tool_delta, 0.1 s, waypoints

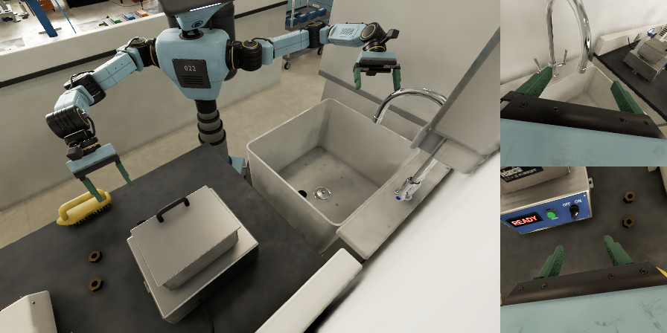R -397 545 383, 36 82 -45, -78 0 -62, 74. L 407 421 696, -10 37 -92, -99 0 11, 110. Camera 1554, -2 76 65, 100 2 0

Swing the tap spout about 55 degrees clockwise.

done
